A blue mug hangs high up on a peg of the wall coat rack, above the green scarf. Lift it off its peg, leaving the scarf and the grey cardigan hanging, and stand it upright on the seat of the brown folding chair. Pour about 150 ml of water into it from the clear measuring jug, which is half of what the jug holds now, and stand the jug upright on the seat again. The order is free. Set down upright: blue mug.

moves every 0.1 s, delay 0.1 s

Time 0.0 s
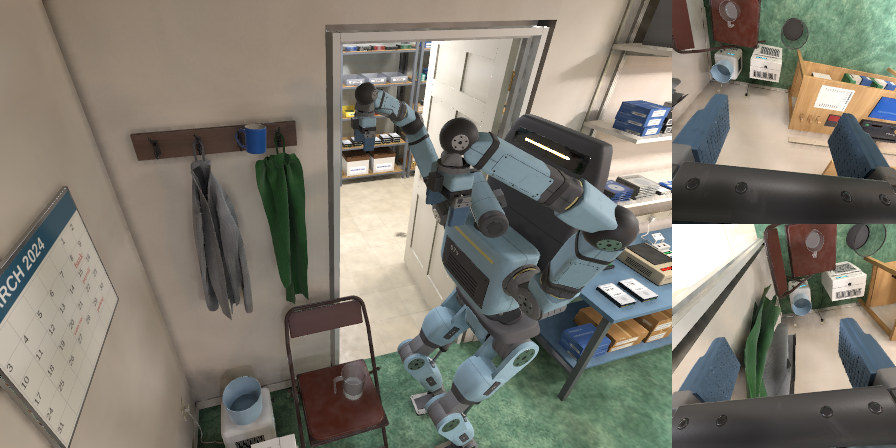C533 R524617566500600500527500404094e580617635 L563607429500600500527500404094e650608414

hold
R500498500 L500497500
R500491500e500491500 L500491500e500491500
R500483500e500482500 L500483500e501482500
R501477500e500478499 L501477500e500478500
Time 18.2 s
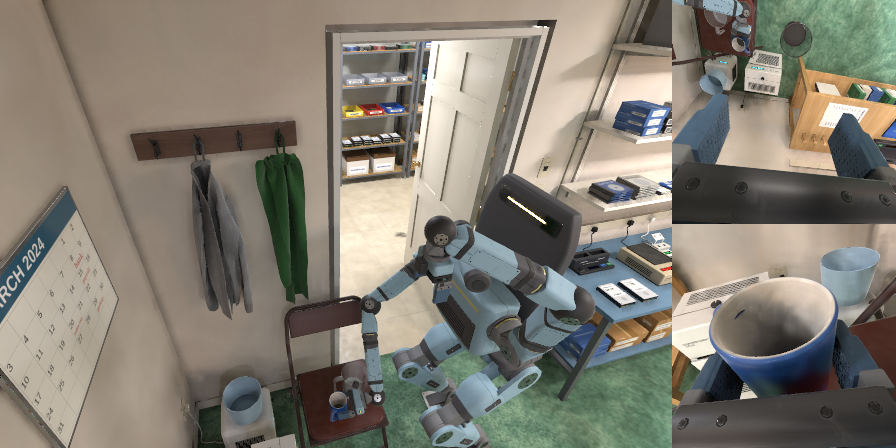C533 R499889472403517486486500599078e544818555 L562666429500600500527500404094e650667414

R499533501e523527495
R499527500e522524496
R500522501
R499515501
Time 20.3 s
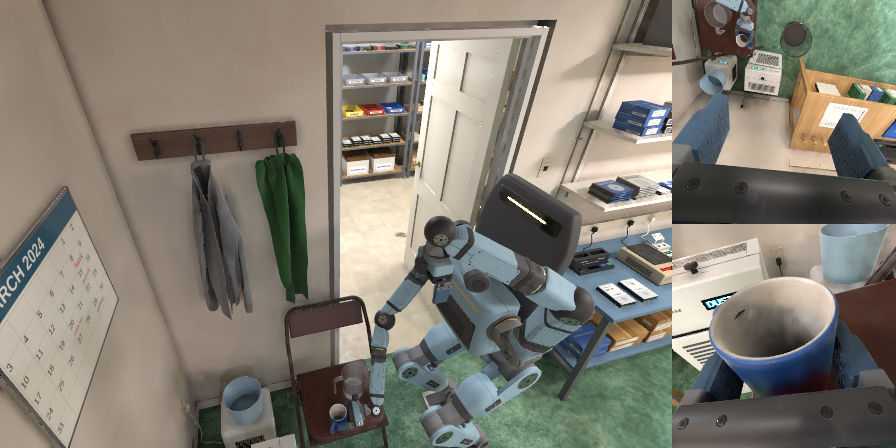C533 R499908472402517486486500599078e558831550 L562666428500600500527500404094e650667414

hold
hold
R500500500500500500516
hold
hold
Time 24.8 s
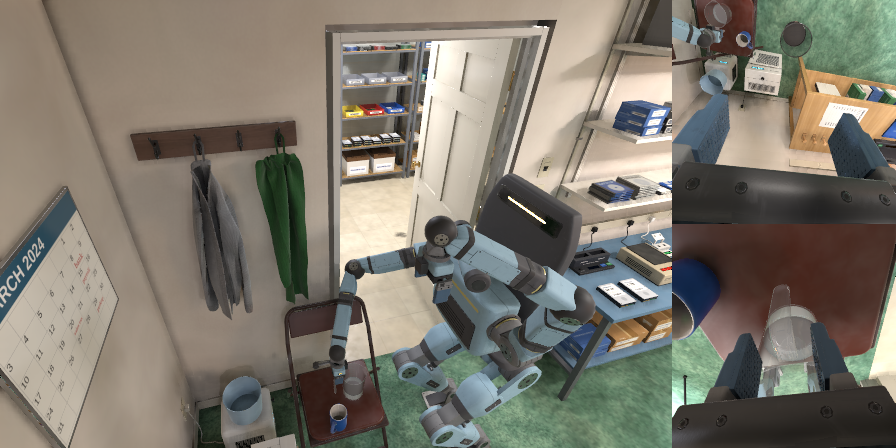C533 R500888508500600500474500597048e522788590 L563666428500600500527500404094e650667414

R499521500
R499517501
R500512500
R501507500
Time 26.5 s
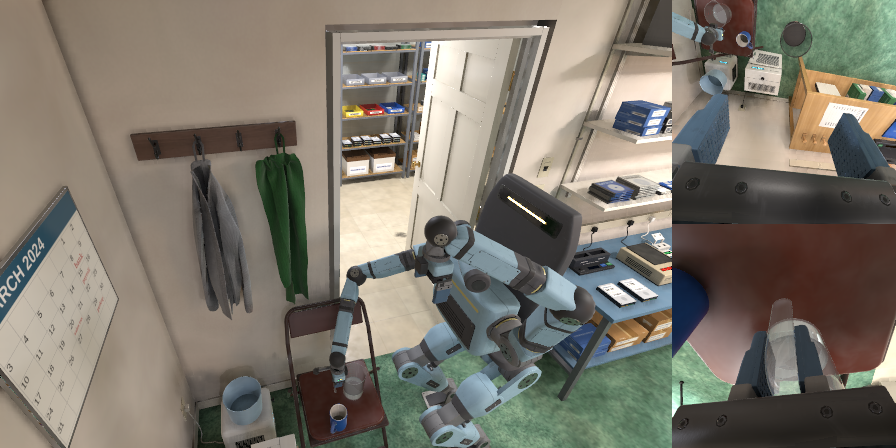C533 R500896508499600500474500597022e524794588 L562666428500600500527500404094e650667414

R500487500
R500486499e497489501
R500485500
R500488500
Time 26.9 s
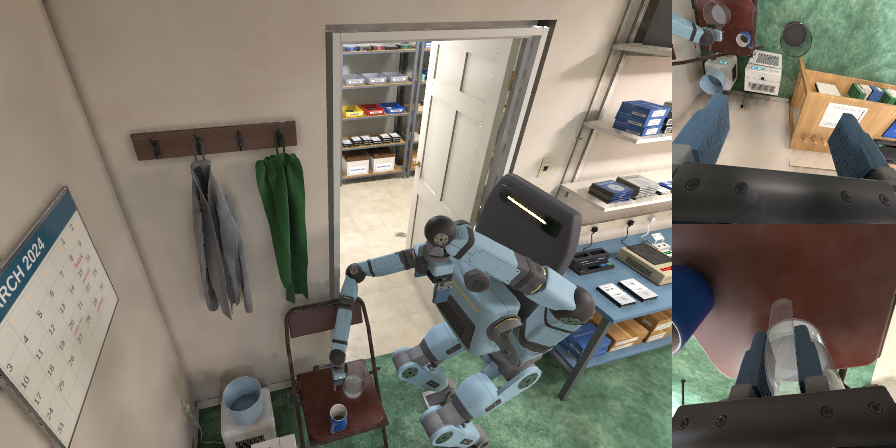C533 R500891508499600499474500597022e522790589 L562666429500600500527500404094e650667414

R501493500
R501496500
hold
hold
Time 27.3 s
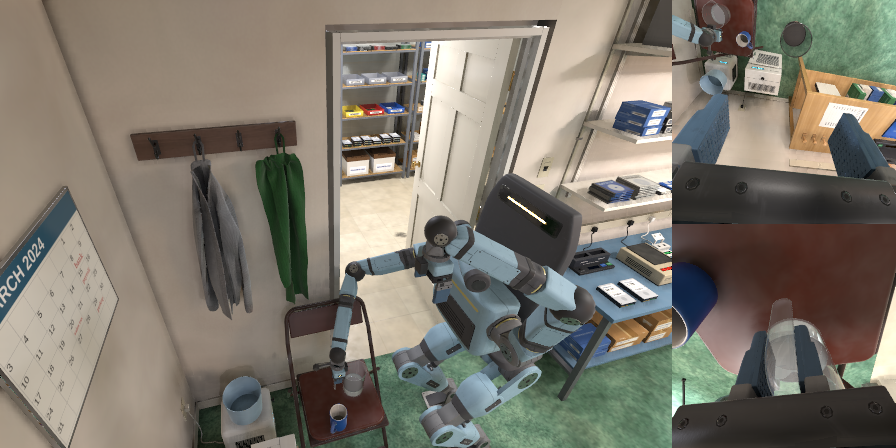C533 R500889508499600499474500597022e522789590 L562666429500600500527500404094e650667414

R500499501501500498500
hold
hold
R497496498500501500500
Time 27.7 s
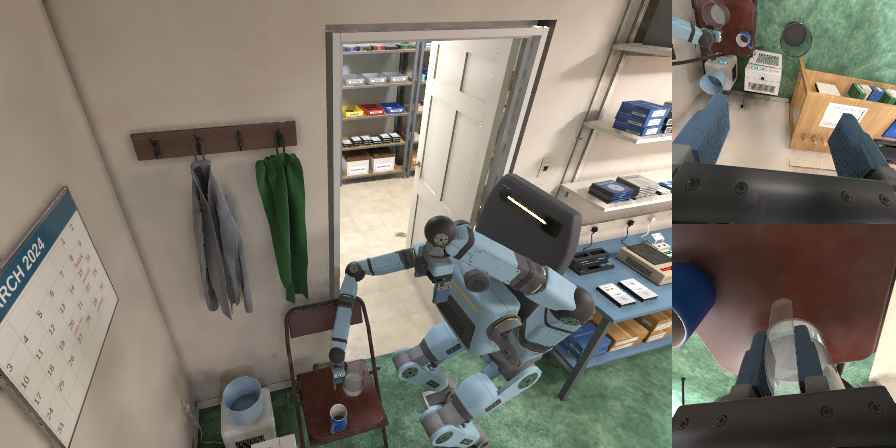C533 R499889508500600500474500597022e522789589 L562666429500600500527500404094e650667414

R493492496499502501500
R485487492498502504500
R479483490498502506500
R474478487498503508500
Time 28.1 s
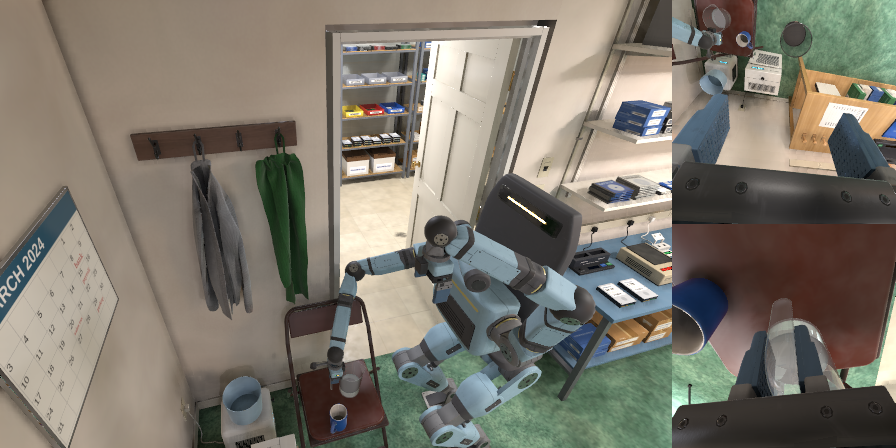C533 R494885505494600498477501597022e522788589 L562666429500600500527500404094e650667414

R471475485498504510500e497485488
R470475483498504511500e498484486
R471475483498504511500e499486486
R472476483498504512500e500487486
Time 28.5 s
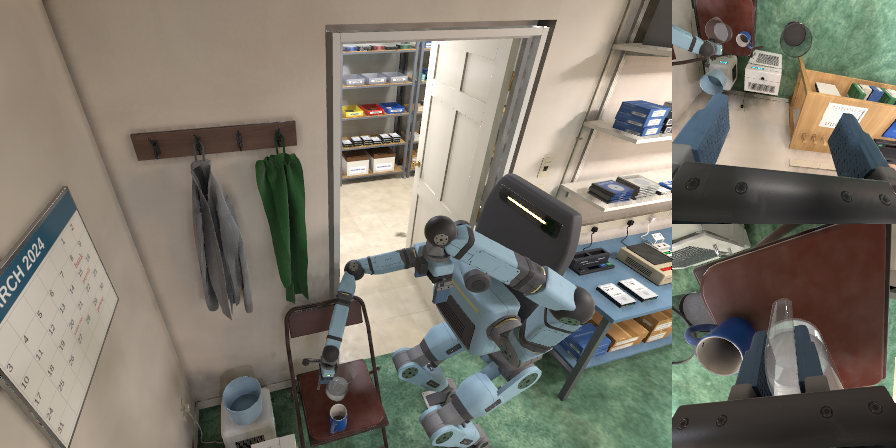C533 R480874498474597495483501599022e521780582 L562666428500600500527500404094e650667414

R474477482498503512500e500490483
R478480482498503513500e501491484
R481483482498504513500e502493482
R485487482498504513500e503495481
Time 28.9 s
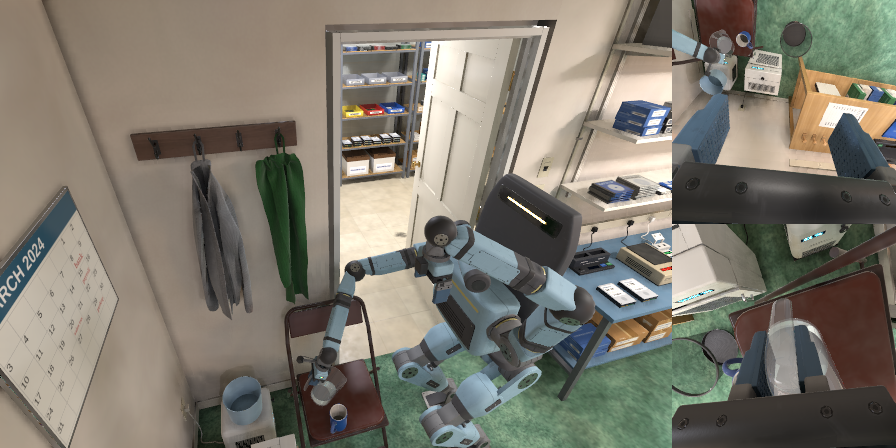C533 R469866490454589494488501599022e521777575 L562666428500600500527500404094e650667414

R489491482499504513500
R492495482499504513500
R495497482499504513500
R498500483500504513500
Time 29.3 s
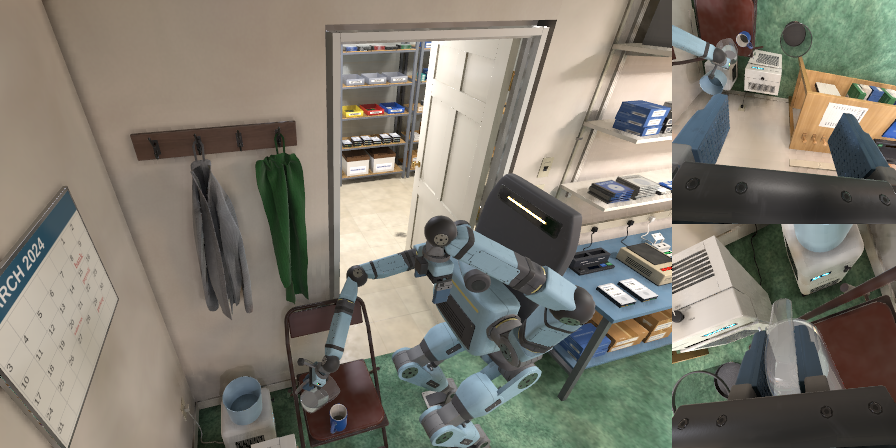C533 R465863483438578495494501600022e523777568 L562666428500600500527500404094e650667414

R501503483500504513500
R503504483499503512500
R504503485499503510500
R504503490500502507500
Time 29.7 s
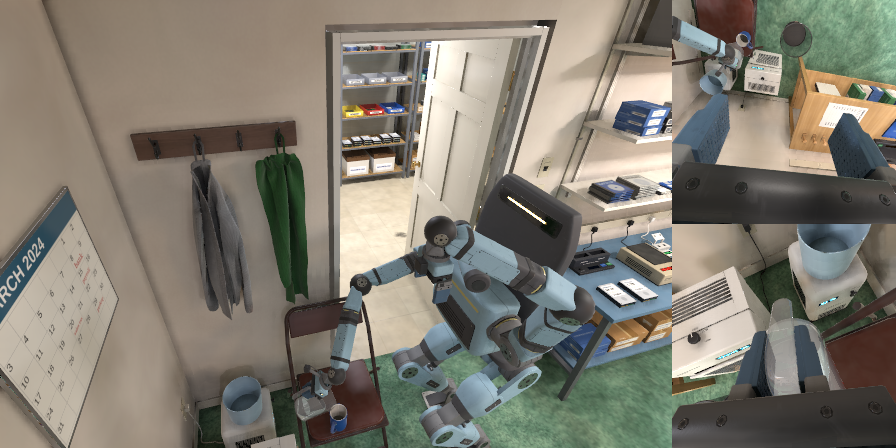C533 R465865475423564498499502600022e527781557 L562666428500600500527500404094e650667414

R503502494500501504500
R501500498500501502500
Re500505501
hold
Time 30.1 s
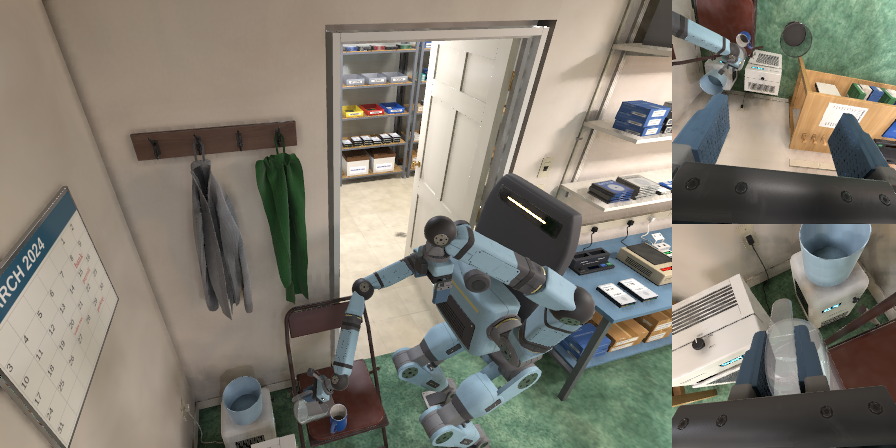C533 R465866473420560500501501600022e529785553 L562666428500600500527500404094e650667414

hold
R501498500500500501500
hold
hold
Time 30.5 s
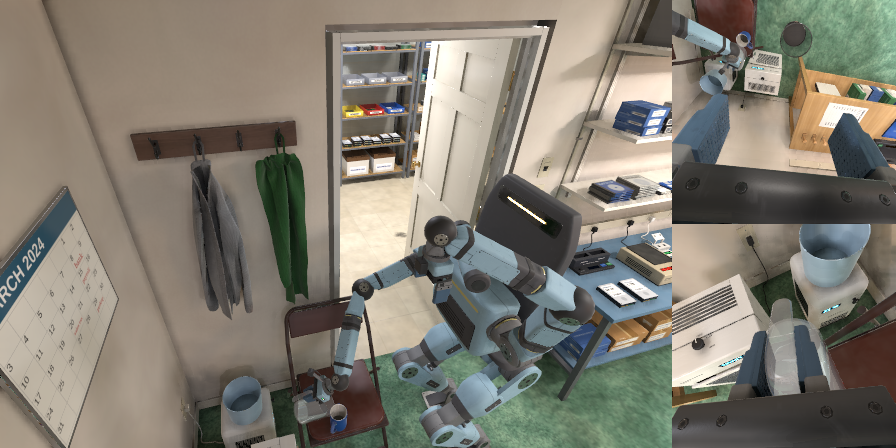C533 R466866473419559500501501600022e529785553 L562666428500600500527500404094e650667414

R500499500
hold
hold
hold
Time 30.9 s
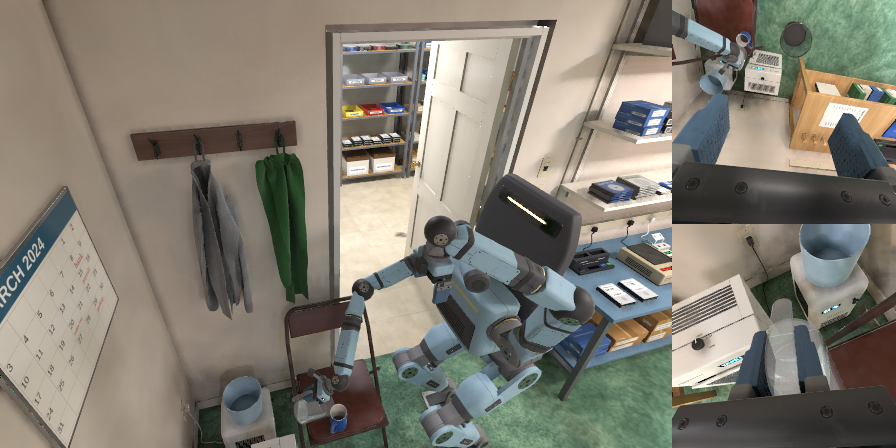C533 R465866473419559500501501600022e529785553 L562666428500600500527500404094e650667414

hold
hold
hold
hold
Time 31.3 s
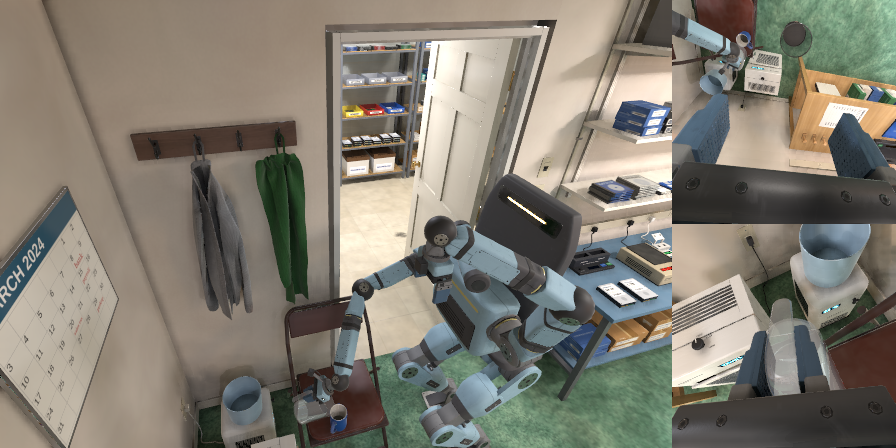C533 R465866473419559500501501600022e529785553 L562666428500600500527500404094e650667414

R501498500500500501500
hold
R502498500500499502500
R503497500500499503500
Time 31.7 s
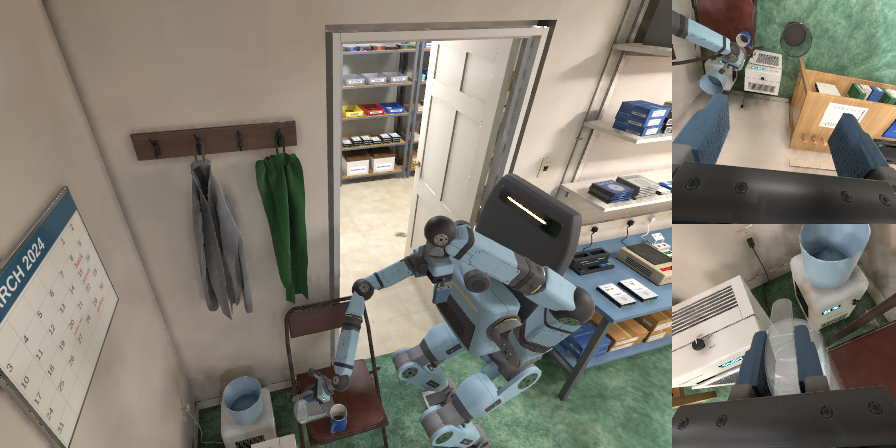C533 R466866473418558499500501600022e529785553 L562666428500600500527500404094e650667414

R503497500501500504500
R503496500501500504500e500504501
R505496500500500504500e499507504
R505496500500500504500e500504504
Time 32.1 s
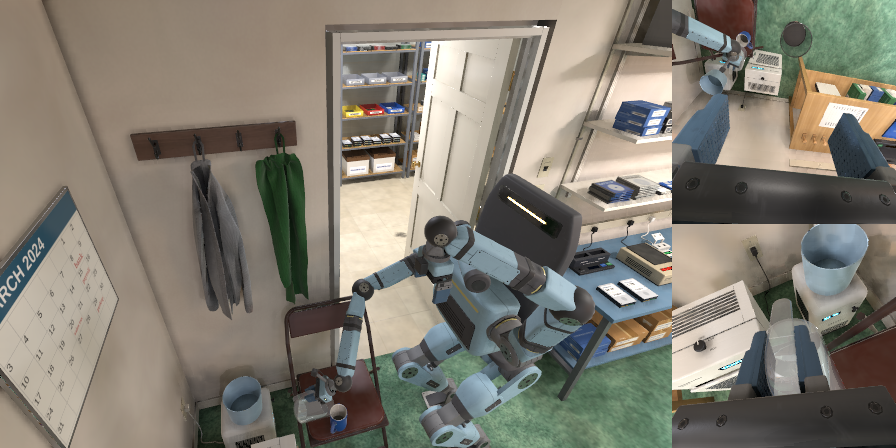C533 R467865473415553500500500600022e529785553 L562666428500600500527500404094e650667414

R504495500500500504500
R503495501500500504500
R504496500500500504500
R504496500500500504500
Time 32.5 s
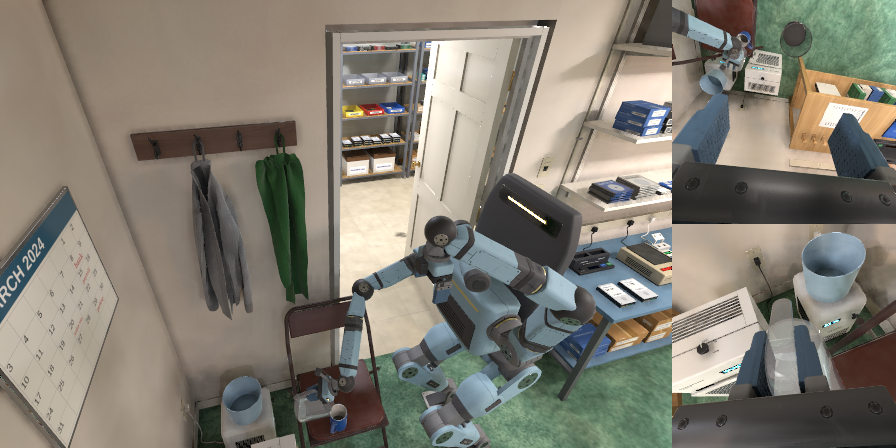C533 R469863473412548500500500600022e529786554 L562666428500600500527500404094e650666414

R504495500500500503500
R503495500500500503500
R503495500500500503500
R504496500500500503500
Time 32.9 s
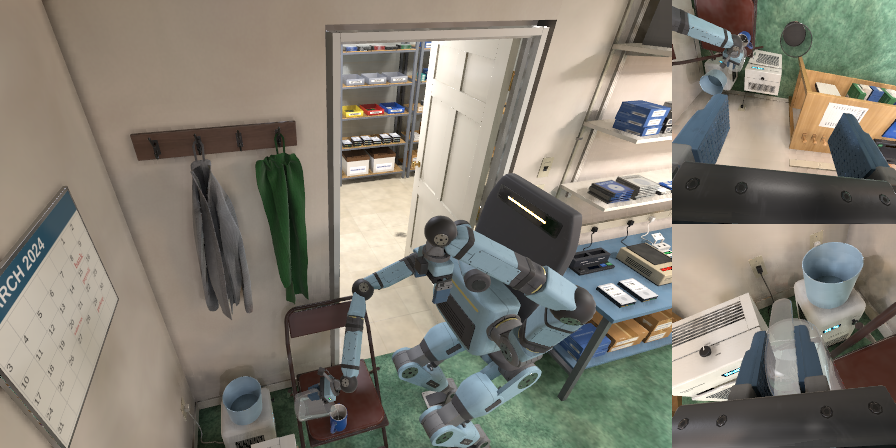C533 R470862473410543500500500600022e529786554 L562666428500600500527500404094e650666414

R503496500500500503500
R503496500500500503500
R504496500500500504500
R504496500500500504500
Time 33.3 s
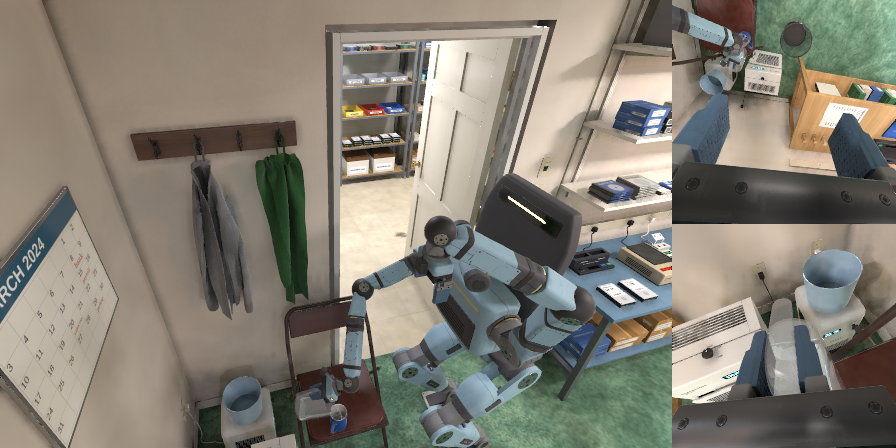C533 R472860473408538500499500600022e529785554 L562666428500600500527500404094e650666414

R504496500500500503500
R504496500500500503500e499504503
R503496500500500503500e499508504
R503497500500500503500e500507504
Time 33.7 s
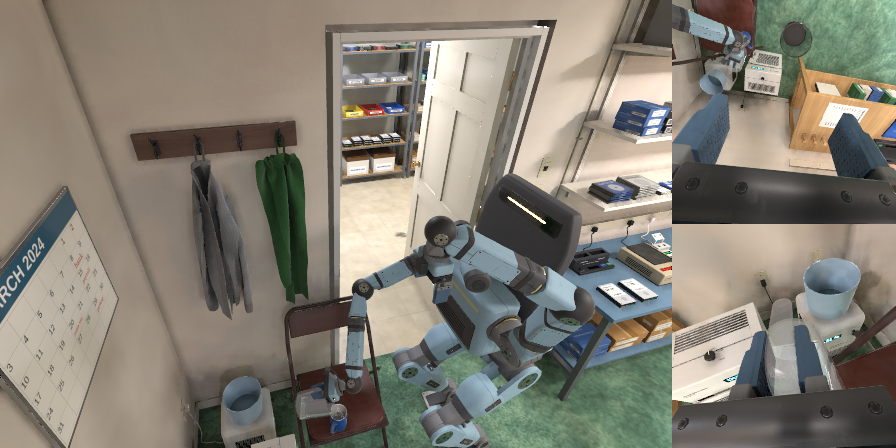C533 R473859473406535500500500600022e529786554 L563666428500600500527500404094e650667414

R502497500
R502499500500500501500
R501499500500500501500
R501499500500500501500
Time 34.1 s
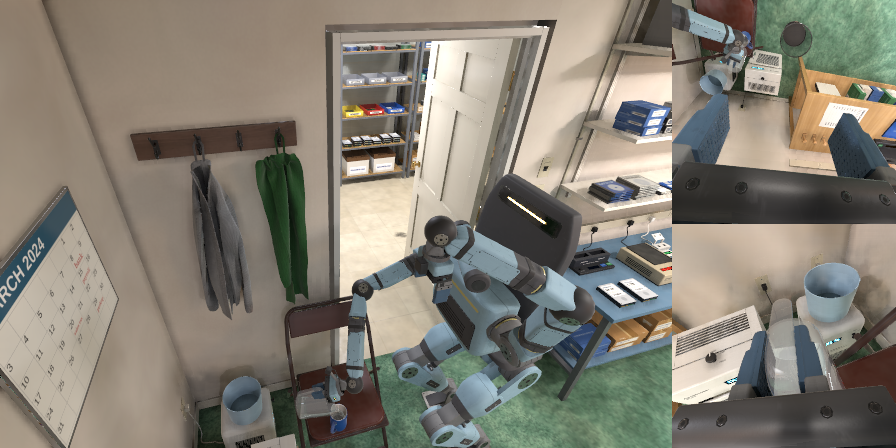C533 R474858473405532500500500600022e529788555 L562666428500600500527500404094e650667414

hold
hold
hold
hold
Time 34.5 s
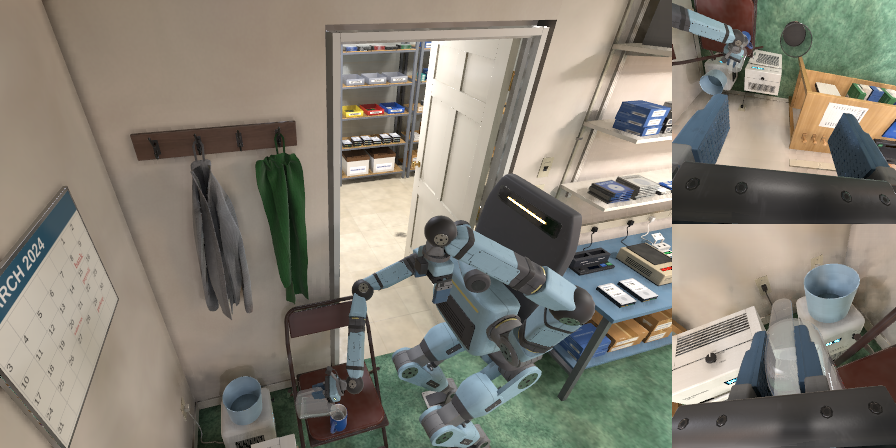C533 R474858473405532500500500600022e529788555 L562666428500600500527500404094e650667414

hold
hold
hold
R500500500500500500500
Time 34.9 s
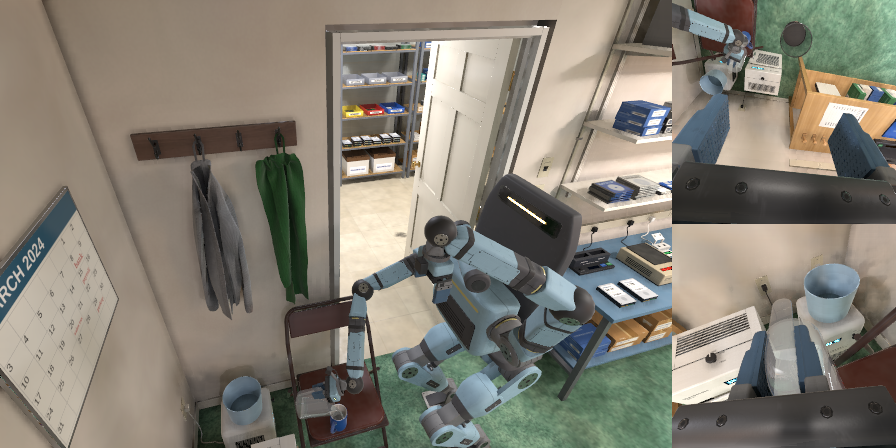C533 R474858473405532500500500600022e529788555 L562666428500600500527500404094e650667414

R498501500500500498500
R495503500500500496500
R492506500500500493500
R490508500500500491500
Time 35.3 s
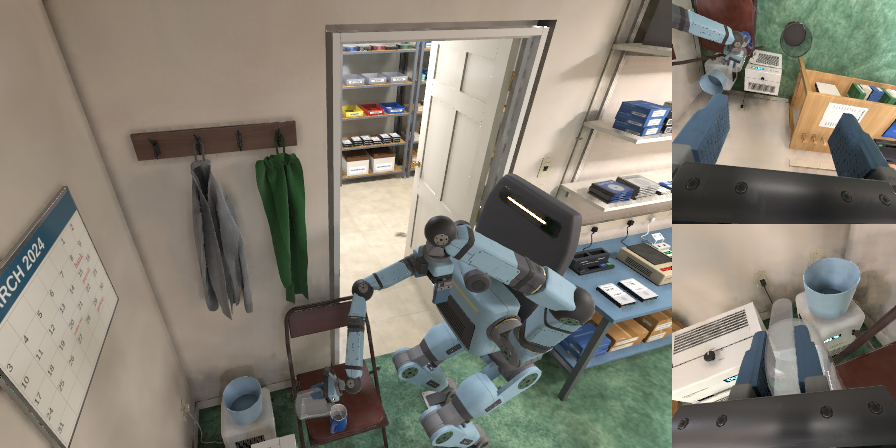C533 R472860473408539500500500600022e529788556 L562666428500600500527500404094e650667414

R489508500500500489500
R489509500500500489500
R490508500500500490500
R492508500500500491500
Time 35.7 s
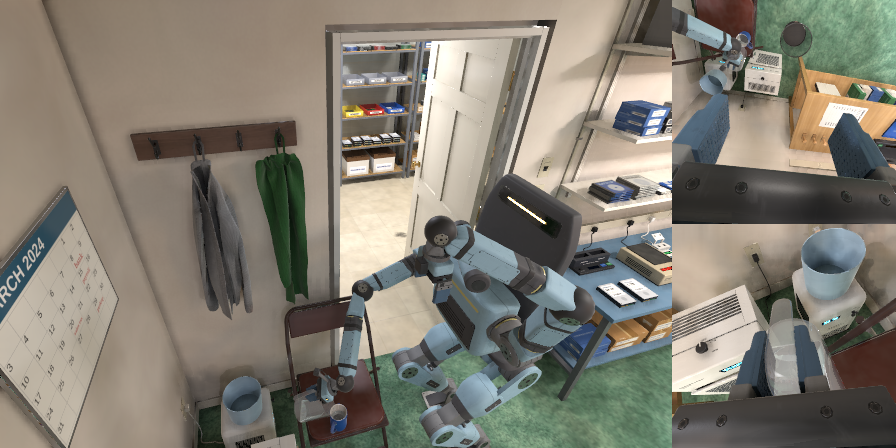C533 R467865473416554500500500600022e529790556 L562666429500600500527500404094e650667414

R495505500500500494500
R497503500500500497500
hold
R500499500500500499500
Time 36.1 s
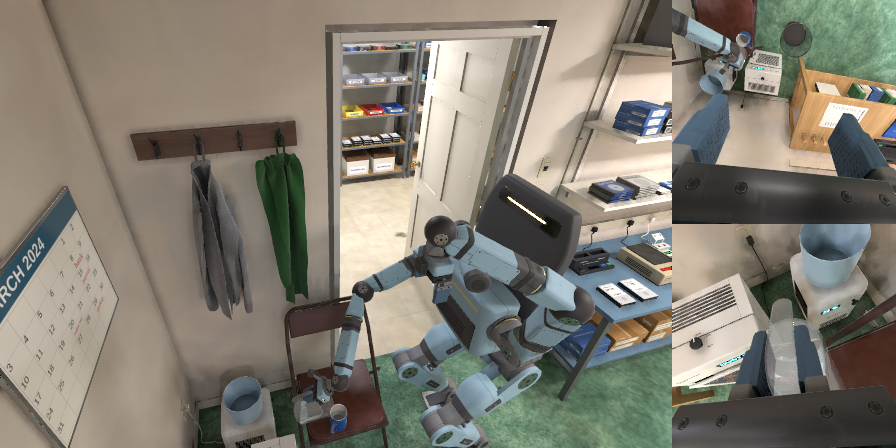C533 R465867473419559500500500600022e530791556 L562666428500600500527500404094e650667414

hold
hold
hold
hold
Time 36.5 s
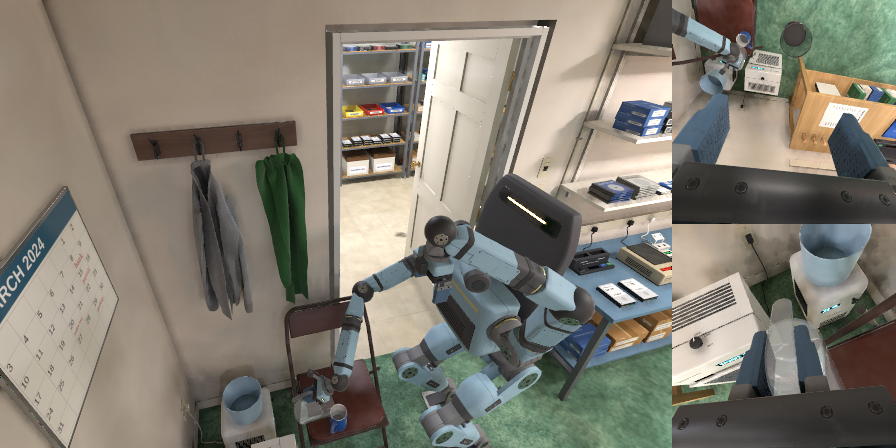C533 R465867473420560500500500600022e530791556 L562666429500600500527500404094e650667414

hold
hold
hold
R500498503500499498500
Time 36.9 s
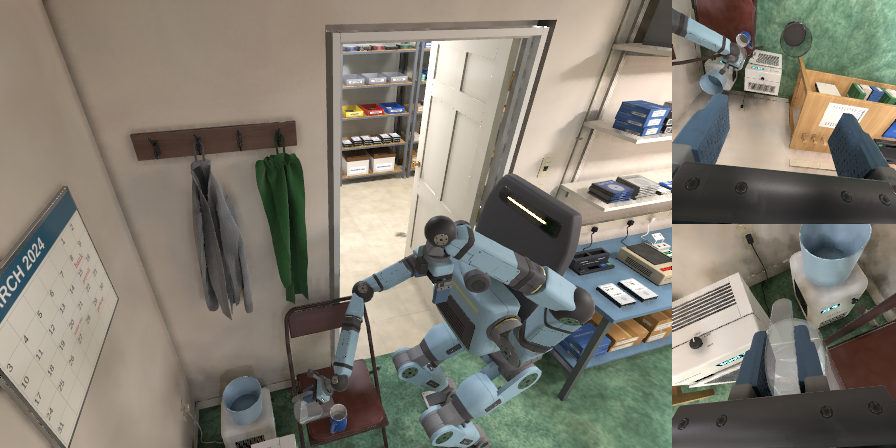C533 R465867473420560500500500600022e530791556 L562666428500600500527500404094e650667414

R499496506500498496500
R497493510500496493500
R497493513501494490500
R497493515501494487500
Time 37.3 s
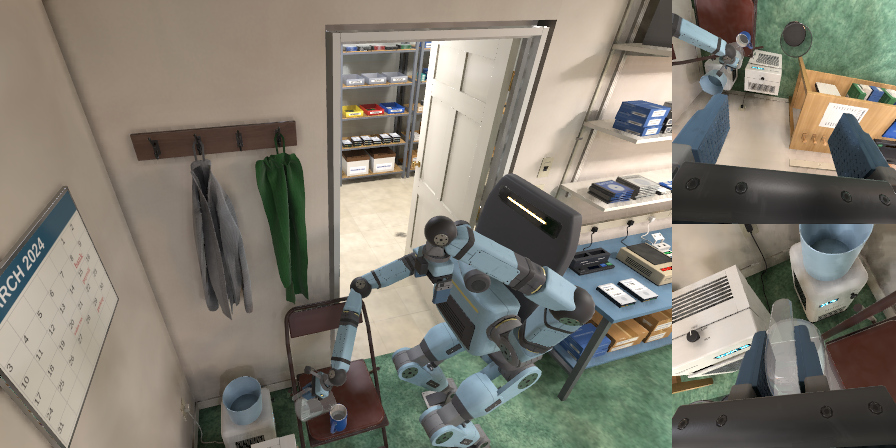C533 R464865477427568496494499600022e526787563 L562666428500600500527500404094e650667414

R498495516501493485500e491487524
R502498517502492485500e492489522
R506502517502492485500e494494522
R510507517503492485500
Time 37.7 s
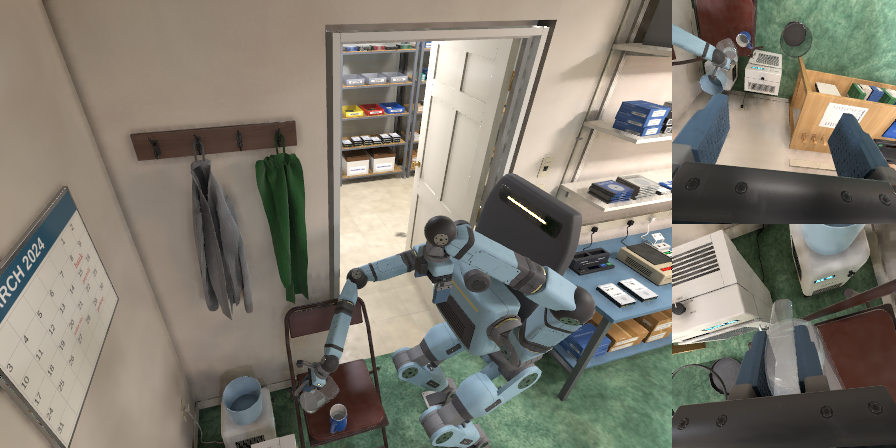C533 R465864483443582491484499599022e523784571 L562666429500600500527500404094e650667414

R514511516503492484500
R520515516503492484500
R524519517504492485500
R529522517505492485500
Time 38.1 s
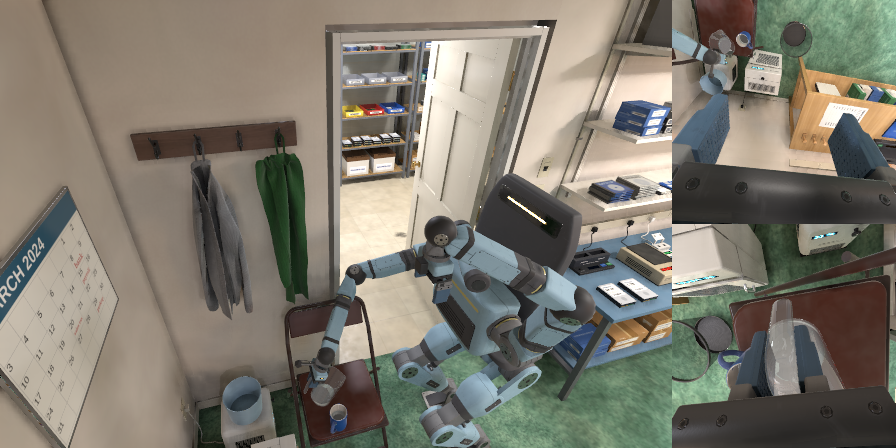C533 R472869490465593490472500596022e522785579 L562666428500600500527500404094e650667414

R533526517506493485500
R534528518506493486500e502512508
R535529517505493487500e503514508
R531528515505494489500e504515505
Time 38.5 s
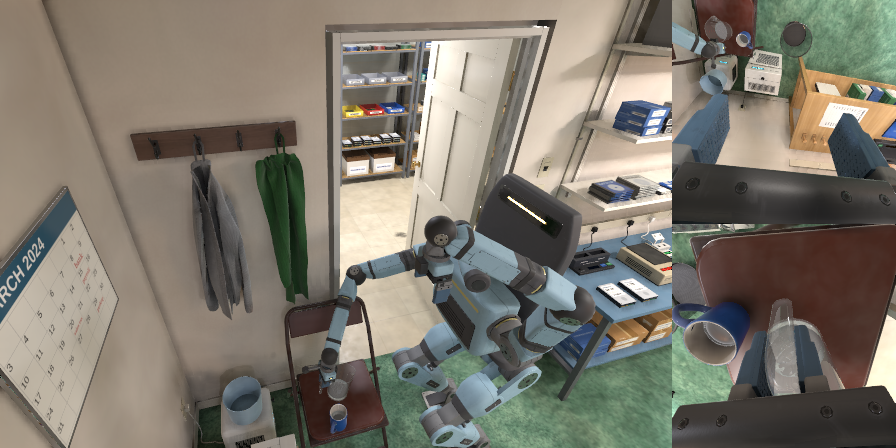C533 R488883499489599496460500591022e523792585 L562666428500600500527500404094e650667414

R526527512504495490500e504515500
R517523508503497493500
R510518504
R504513501
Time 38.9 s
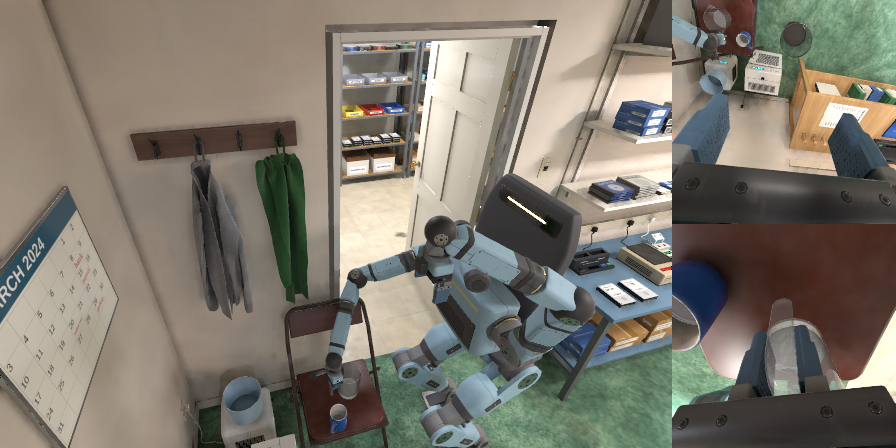C533 R496893503499600499455500589022e525798585 L562666428500600500527500404094e650667414

R501509500501500499500
R501505500
R500502500
R500500501
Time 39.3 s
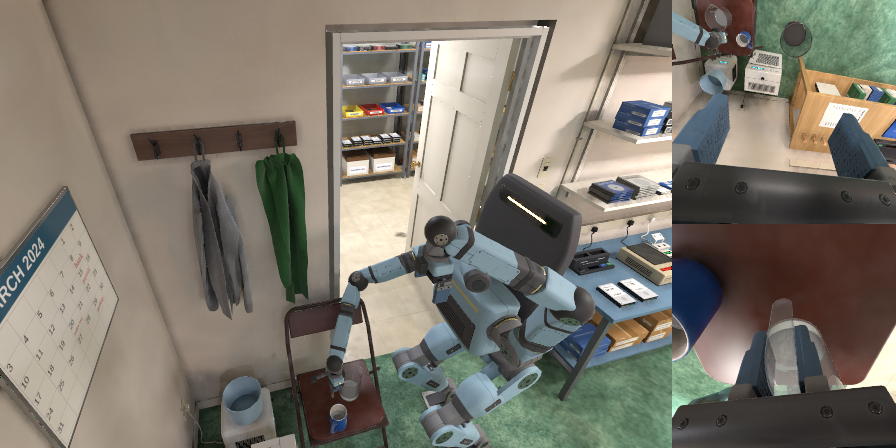C533 R497896503500600500455500589022e526800584 L562666428500600500527500404094e650667414

hold
hold
hold
R500501500500500500530
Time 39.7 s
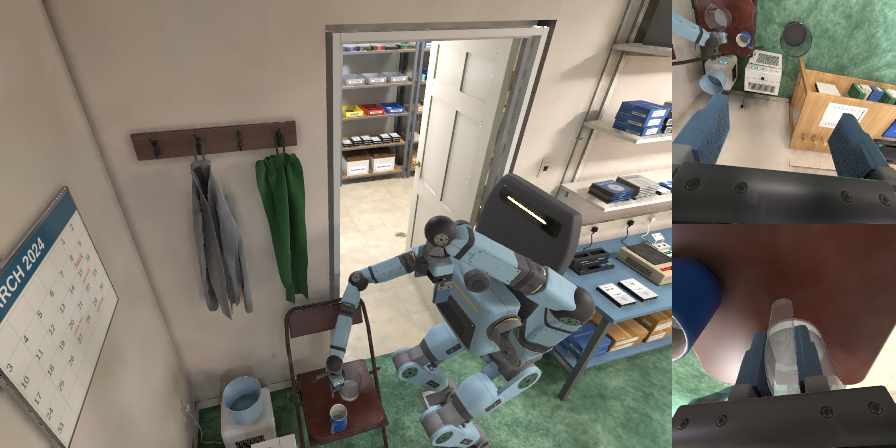C533 R497896503500600500455500589022e526800584 L563666429500600500527500404094e650667414

hold
hold
hold
hold
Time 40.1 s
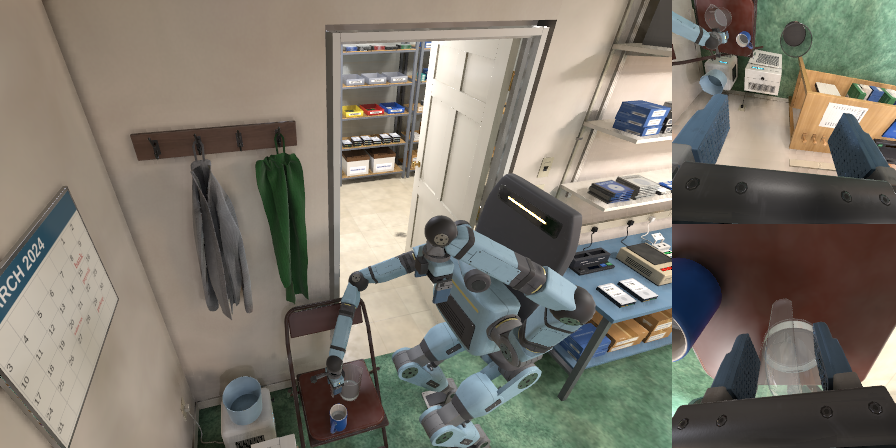C533 R497897503500600500455500589052e526800584 L563666429500600500527500404094e650667414

hold
R500498500
R499494500
R499489500
